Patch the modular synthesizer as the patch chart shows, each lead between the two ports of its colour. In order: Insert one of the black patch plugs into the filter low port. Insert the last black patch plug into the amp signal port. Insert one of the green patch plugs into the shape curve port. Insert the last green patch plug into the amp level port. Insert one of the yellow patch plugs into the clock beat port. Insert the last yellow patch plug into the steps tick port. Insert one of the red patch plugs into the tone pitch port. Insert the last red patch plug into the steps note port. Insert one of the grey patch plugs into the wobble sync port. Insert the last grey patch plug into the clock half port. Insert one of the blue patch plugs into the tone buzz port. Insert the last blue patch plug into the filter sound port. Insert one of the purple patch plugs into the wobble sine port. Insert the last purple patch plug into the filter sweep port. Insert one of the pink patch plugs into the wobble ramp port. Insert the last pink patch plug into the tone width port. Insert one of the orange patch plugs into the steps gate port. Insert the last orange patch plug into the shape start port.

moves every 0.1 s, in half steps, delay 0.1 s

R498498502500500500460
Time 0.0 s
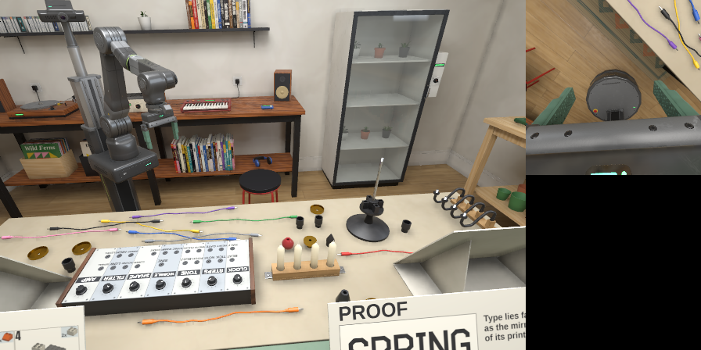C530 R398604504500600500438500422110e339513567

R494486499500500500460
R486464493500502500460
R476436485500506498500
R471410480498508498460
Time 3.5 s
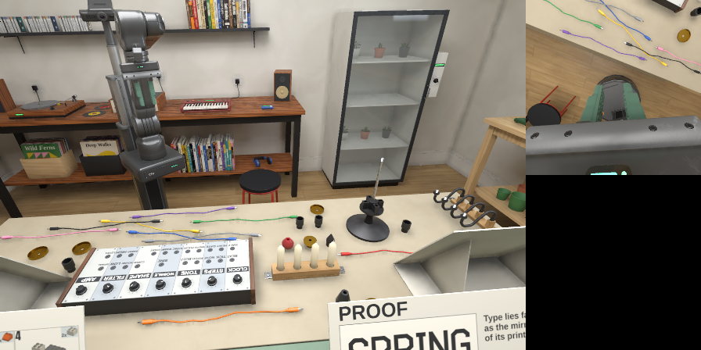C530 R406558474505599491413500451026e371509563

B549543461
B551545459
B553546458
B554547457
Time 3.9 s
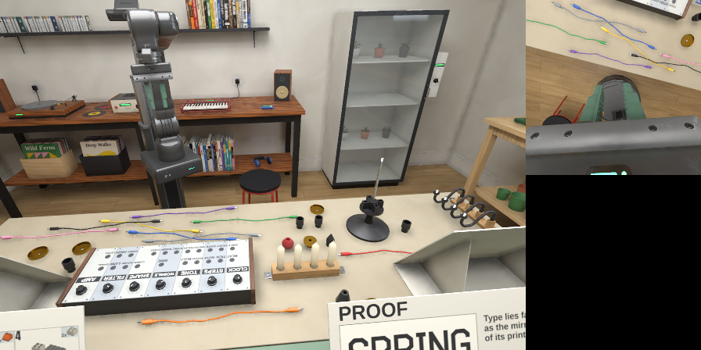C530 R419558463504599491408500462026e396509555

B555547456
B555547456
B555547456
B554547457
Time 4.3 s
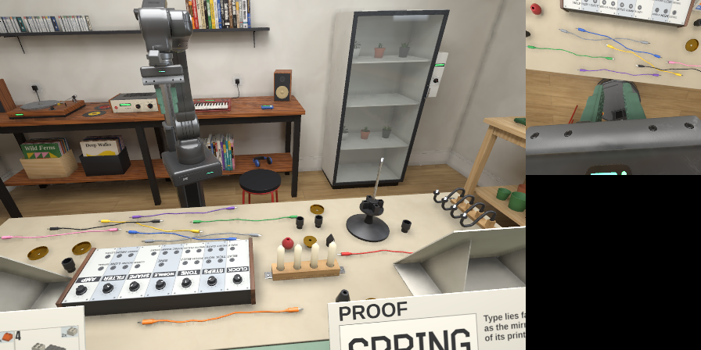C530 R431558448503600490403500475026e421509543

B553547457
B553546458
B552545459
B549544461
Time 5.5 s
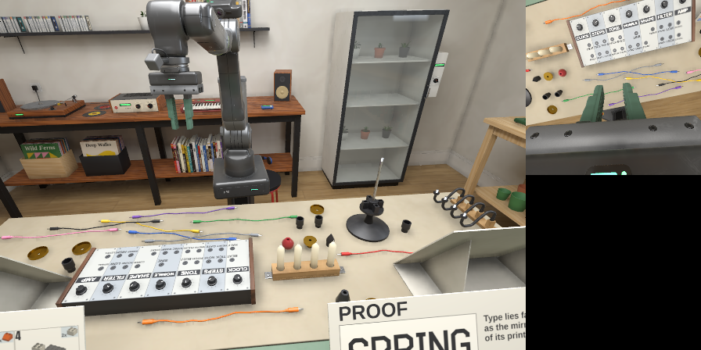C530 R452558408500599490400500508026e473511495

B520520482
B516516485
B512513489
B509509492
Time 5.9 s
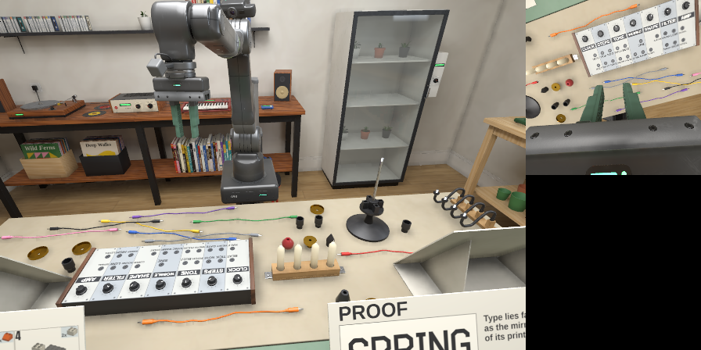C530 R455558401499599490401500513026e479511488

B505505495
hold
hold
hold
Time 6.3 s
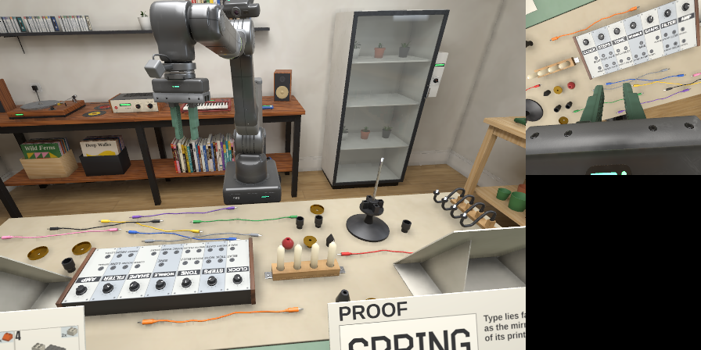C530 R455558399499599490401500515026e480511486

hold
R489516506506506499500
R474530522512510498500
R460550533516516497500
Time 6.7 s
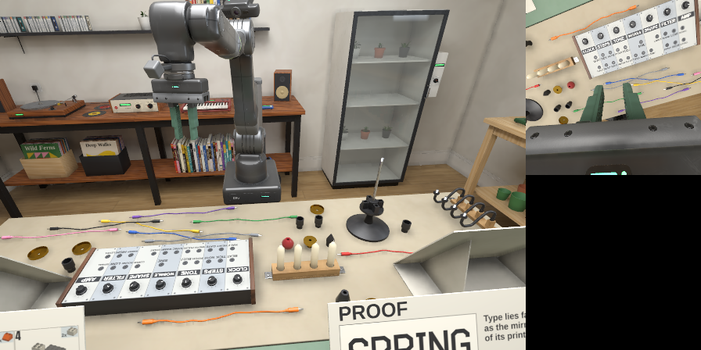C530 R453560401499600493402500518026e479512486

R451570541520522496500
R442580547523526495500
R437584552525528493500
R436588556525532491500
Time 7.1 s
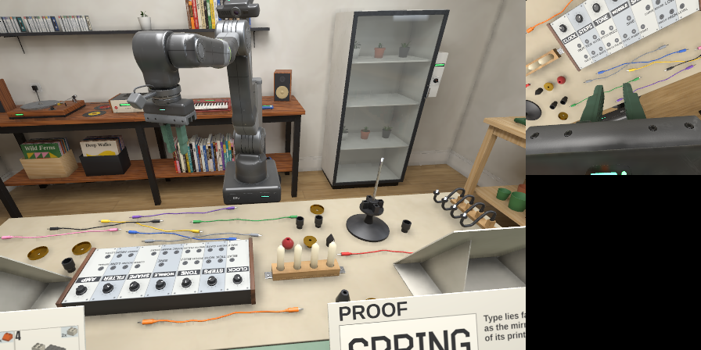C530 R442575411503600508406500534026e474513484

R435588559524538489500
R434590557524544487500
R435590552523550485500
R439588550523552481500
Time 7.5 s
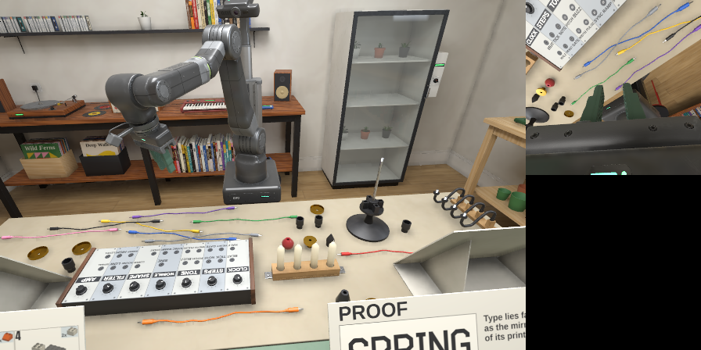C530 R427595425518596523421500561026e463517478

R442588547522552479500
R444588545518548478500
R444586545514544479500
R441584547510540481500
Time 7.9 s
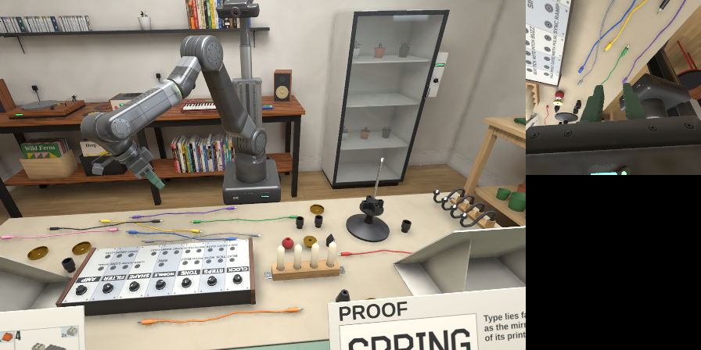C530 R414614436543587525450500587026e446525473

R437586548508536482500
R433586549507532484500
R433586549505530485500
R438582546503526487500
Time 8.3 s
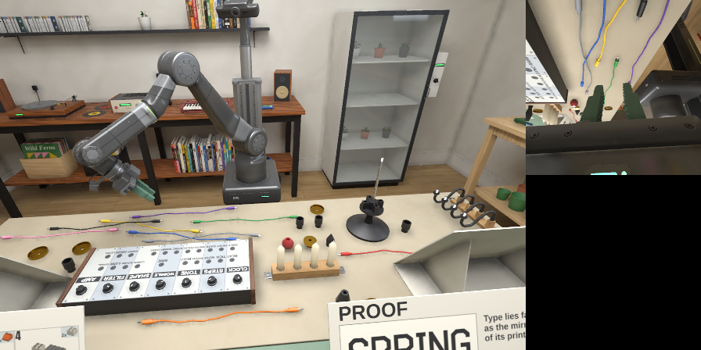C530 R400633447561578516475500597026e426537472

R445580538502522489500
R463568528501516494500
R481552518500510498500
R495528507500504500500
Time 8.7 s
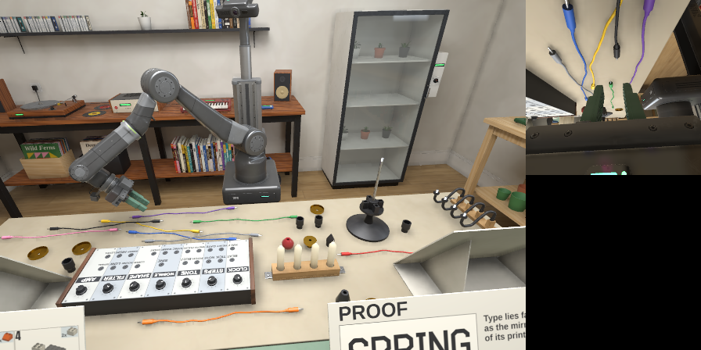C530 R389649455568573507490500600026e414547474

R500512500
hold
hold
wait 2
R501502496
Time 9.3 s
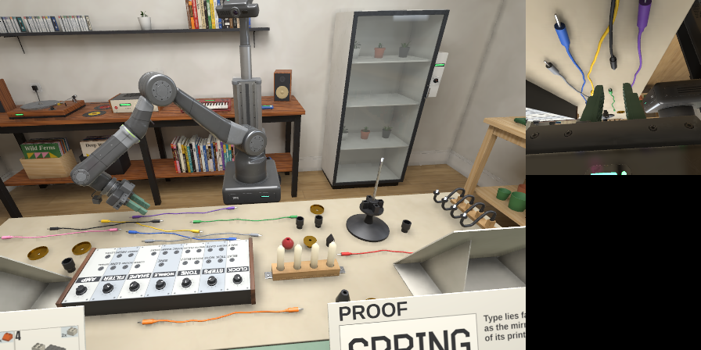C530 R389651456568573506491500600026e413547474

R501504494
R499504494
hold
hold
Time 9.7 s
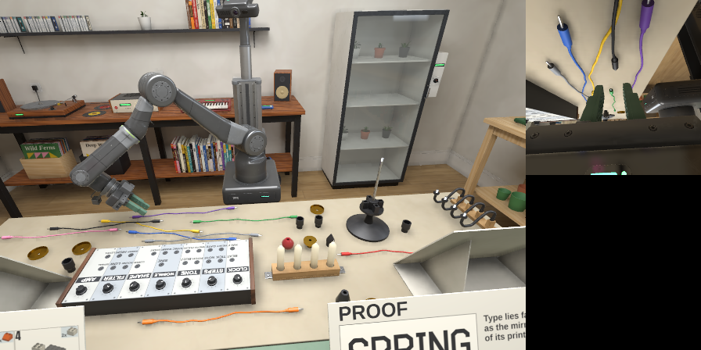C530 R389651455568573506491500600026e413548474

R504506499
R515526503
R524546507
R526552507502500498500
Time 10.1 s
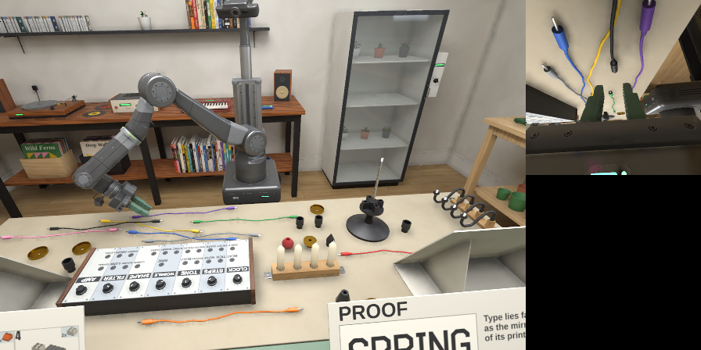C530 R392656457568573506491500600026e412549473

R522550506
R517540503
R513530501
R508516498
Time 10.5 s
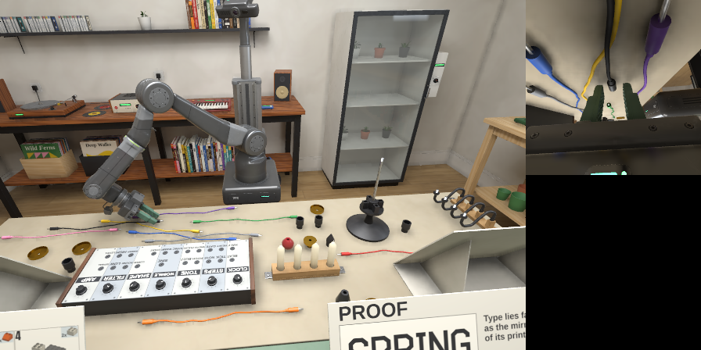C530 R396665458569572506491500600026e411553471

hold
hold
R500506498500500498500
R495504497
R495504497502498498500
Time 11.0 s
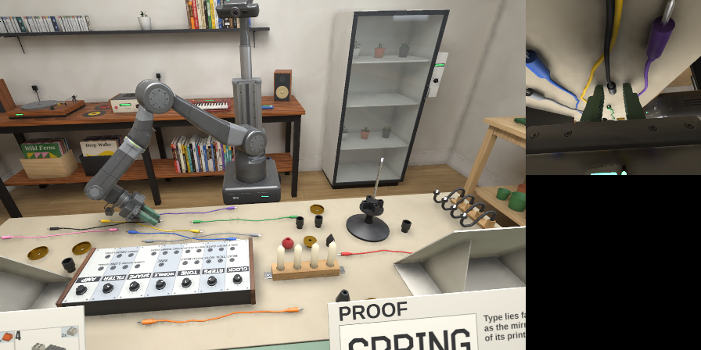C530 R396665458570571506491500600026e410554471

hold
hold
hold
R498504498500502502474
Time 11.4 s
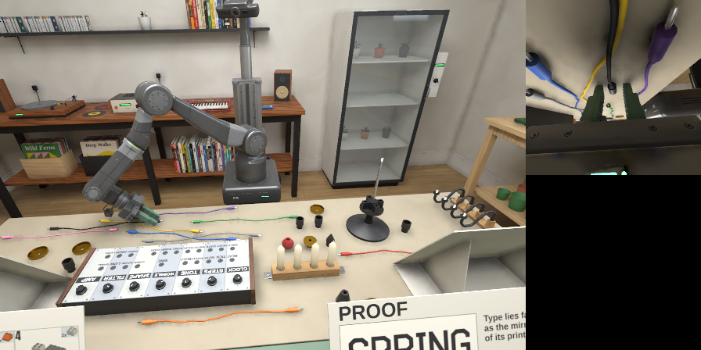C530 R395665457571570507490500600026e410554470

hold
R498504498500500502500
hold
hold
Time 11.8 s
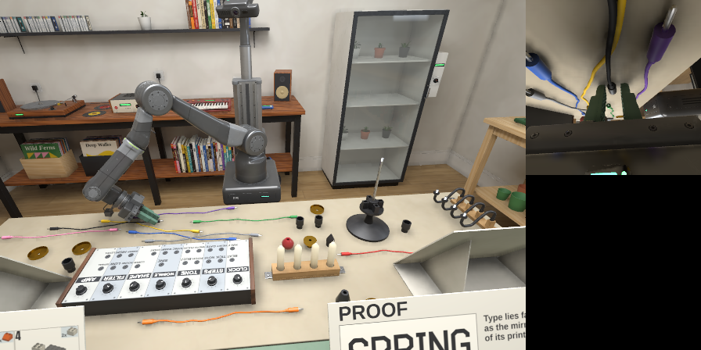C530 R395665457571570507491500600011e410554471

hold
hold
hold
R491478496501500504500
R478450494500500508500
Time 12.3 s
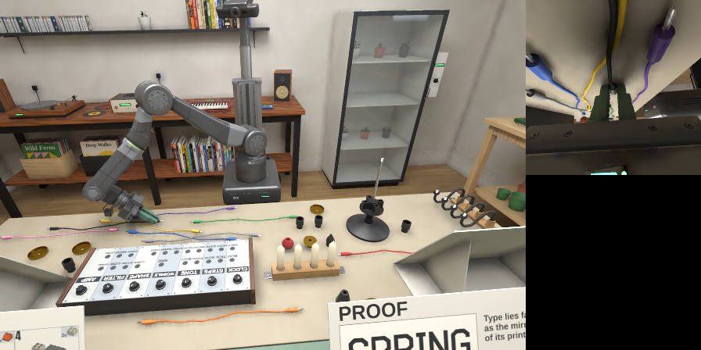C530 R395664457570571507491500600010e410553471

R461428492498500511500
R451418490499500513500
R450418488499500515500
R461430490499500515500
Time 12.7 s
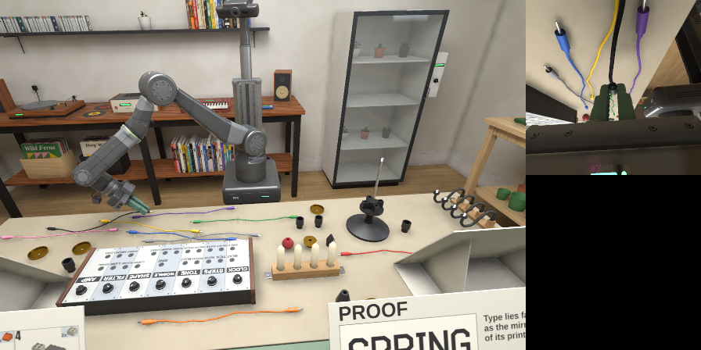C530 R385648456564577506491500600010e415544476

R478460494500498508500
R493488497
hold
hold
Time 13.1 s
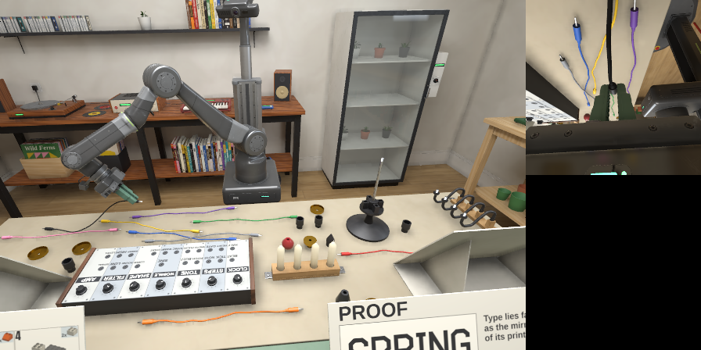C530 R381640455560580506490500600010e417542477

hold
hold
hold
hold
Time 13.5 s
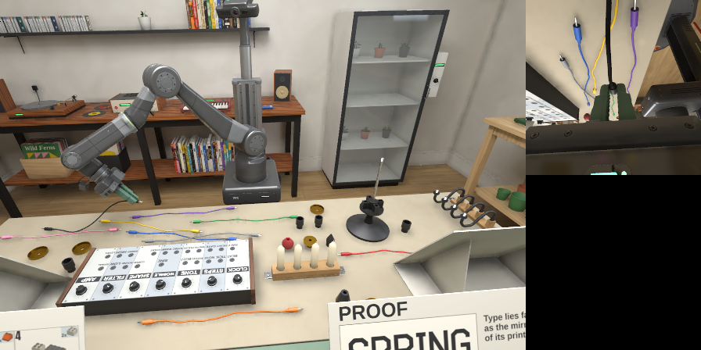C530 R381640455560580506490500600010e417542477

R480468492500500508500
R459432488497500517500
R451412492498498521500
R450406496499498523500
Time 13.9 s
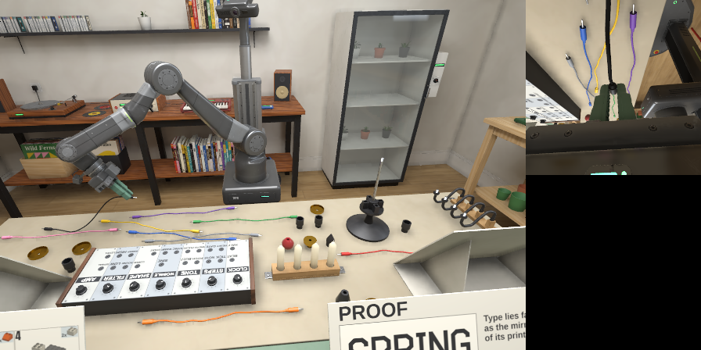C530 R375630454553585505490500599010e420537479

R450400496497496525500
R453396498496494529500
R460392496496494531500
R473392498495492534500
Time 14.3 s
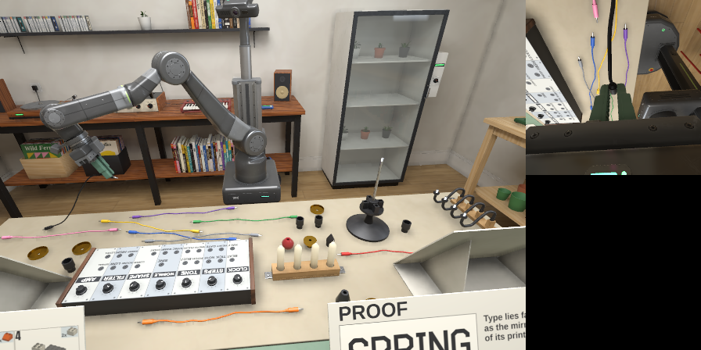C530 R364607454534594504487500599010e427529484

R501402504493486536500
R533416513494482538500
R564434521491482537500
R585454527491480535500
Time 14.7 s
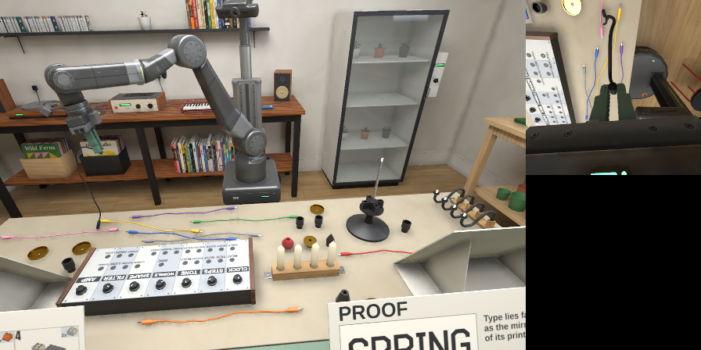C530 R367586456507600501476500597010e448515495

R596470531490480531500
R602482528490482529500
R606496527490484529500
R608506528488486529500
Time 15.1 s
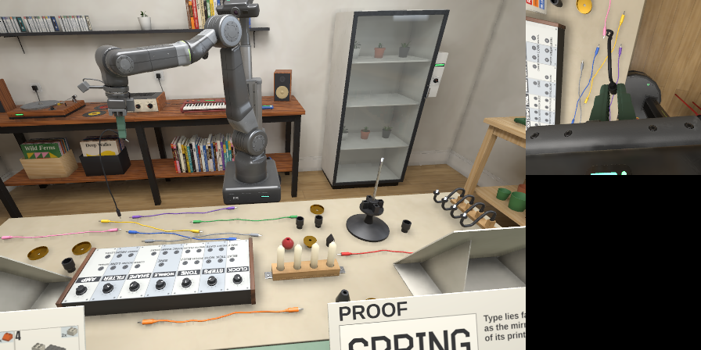C530 R388580463483598493462500592010e476505516

R589512526486492530500
R563518517486500530500
R529530494489508527500
R507540468490514522500
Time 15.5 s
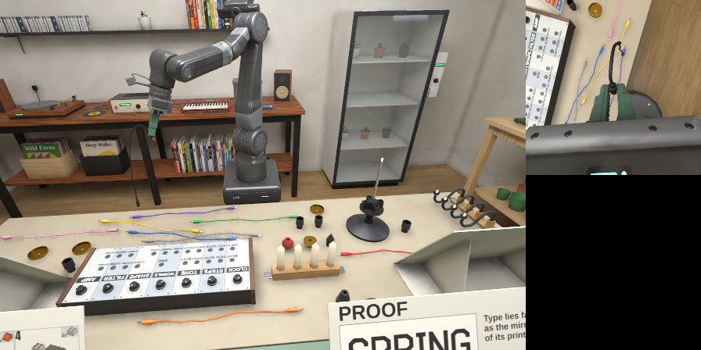C530 R406582468460590482458500591010e490505535

R495552438493516514500
R493560418497516507500
R490566402500512502500
R488566394498508500500
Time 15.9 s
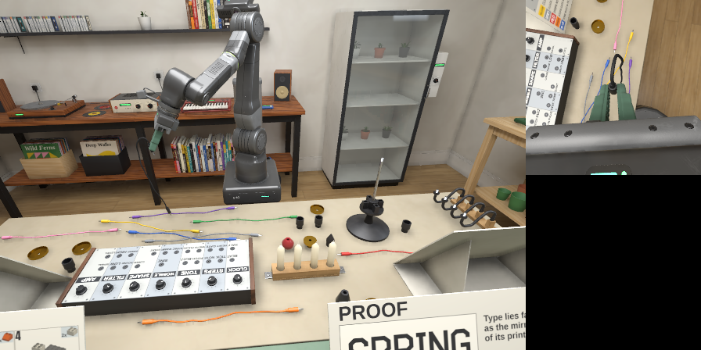C530 R405594454450585484469499595010e480505519

R487568399498504500500
R488566402498500502500
R487566399497496505500
R484566395495492507500
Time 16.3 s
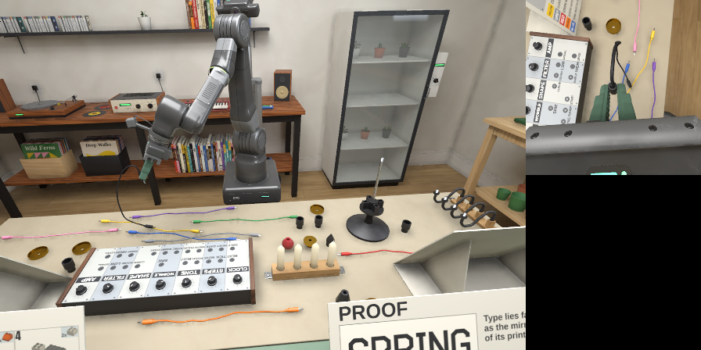C530 R402608432448584485471499596010e471510494

R478564398496490509500
R473562401494488511500
R471568404493484514500
R471572404493482516500
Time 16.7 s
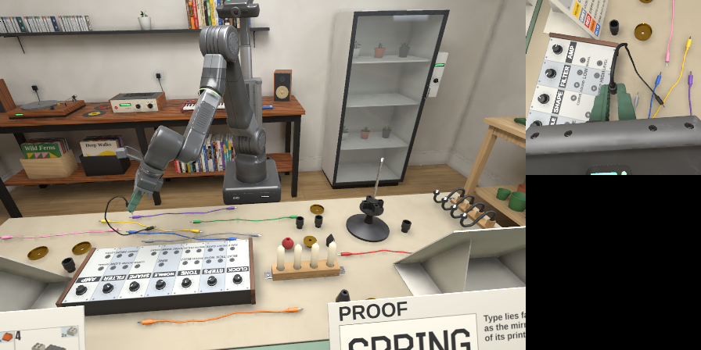C530 R397623410444580478464500593010e463520473

R470572408493484514500
R472572416492486512500
R479562437494488509500
R487548460495492507500
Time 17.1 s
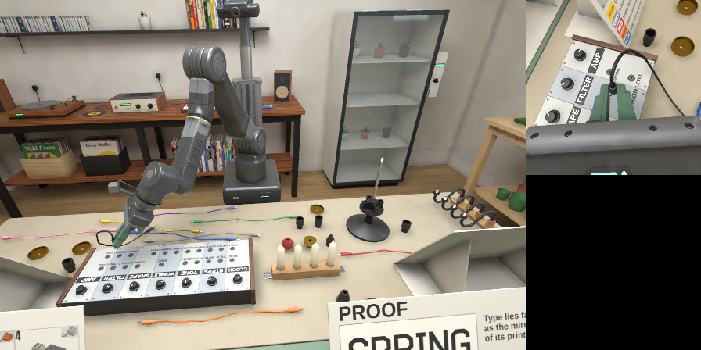C530 R391641390439572467453500588010e453533458

R493524479
hold
R497498497
hold
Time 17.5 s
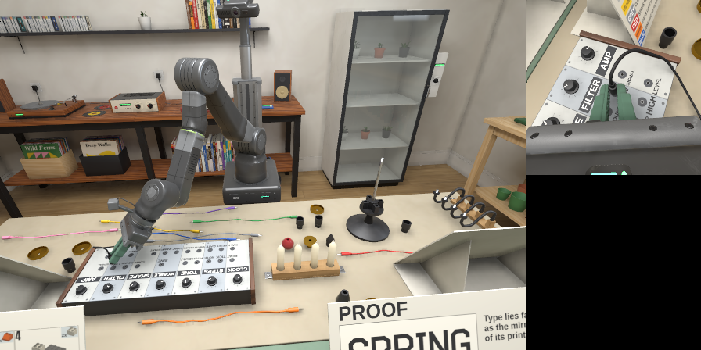C530 R391644388439571465451501587010e451535456

R497500495
R495502495
R493504495
R494504493
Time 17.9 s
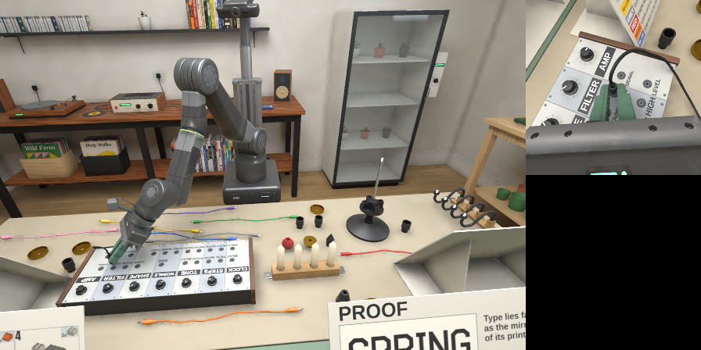C530 R390645389439571466451500587010e450536455

R499506494
R501508496
R501510496
hold
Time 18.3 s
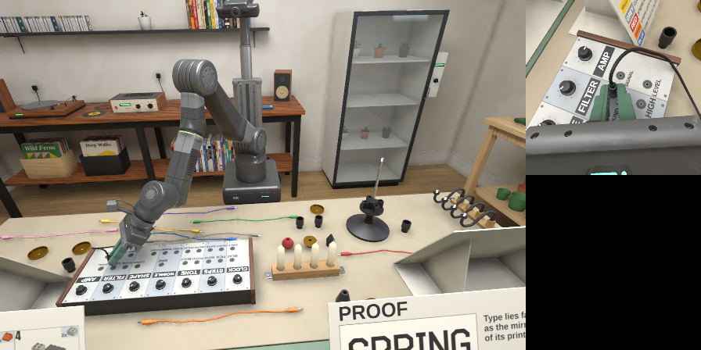C530 R390646389438571465451500587010e450537455

hold
hold
hold
R497508497
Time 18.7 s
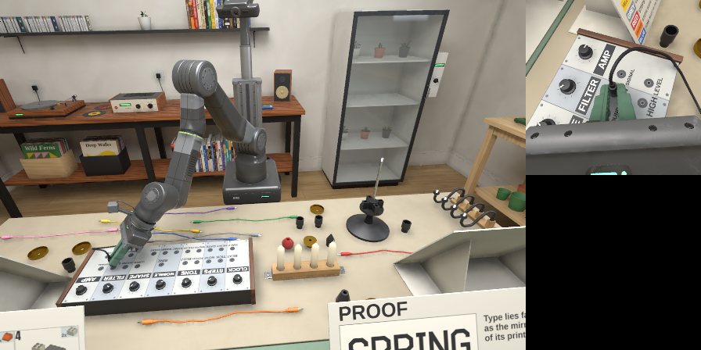C530 R390647388439571465451501587010e449537455

R498516498
R495518497
R495516497
R497516497
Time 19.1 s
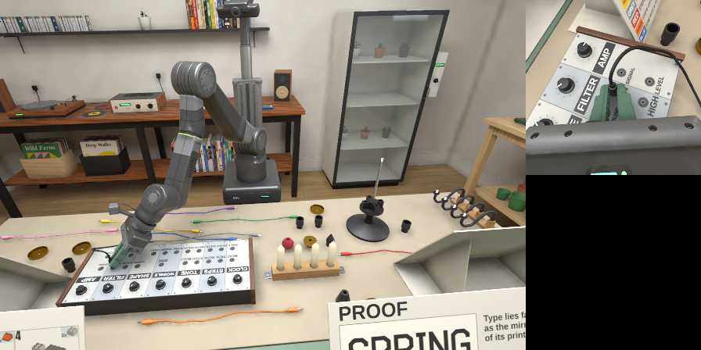C530 R390648388439571465451501587010e448538454

R497516497
R497512497502500500500
hold
R497504497
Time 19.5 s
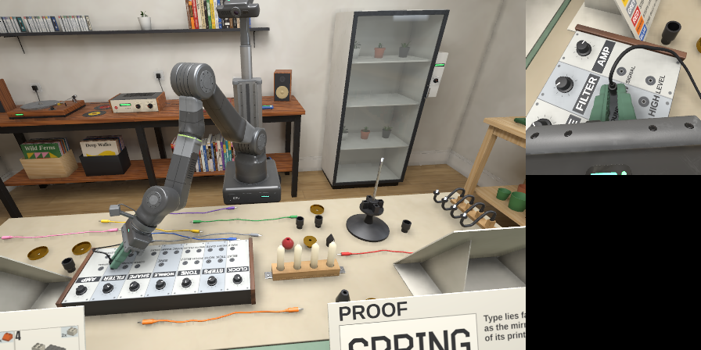C530 R390649388438570465451501587010e448539454

R497500495
R497498495
hold
hold
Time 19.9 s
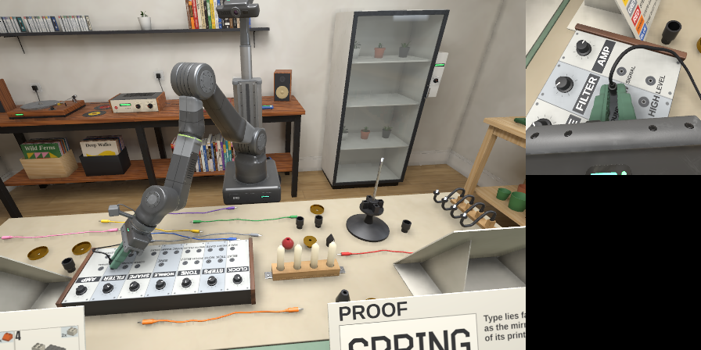C530 R390649388439571465451500587010e448539454

R497498497500500502516
hold
hold
hold
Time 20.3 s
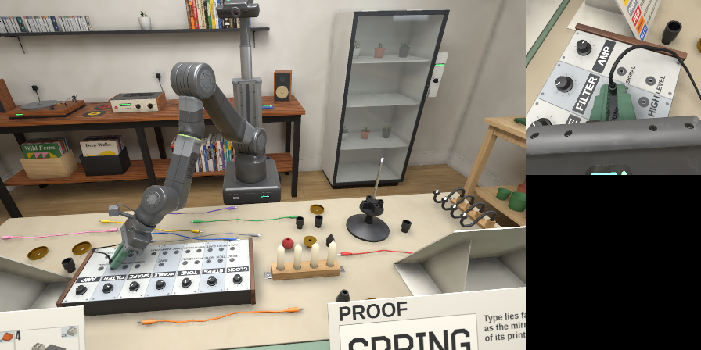C530 R390649388439571465451500587023e448538454

hold
hold
R506490499
R518470508500502500500
R528454517502504500500
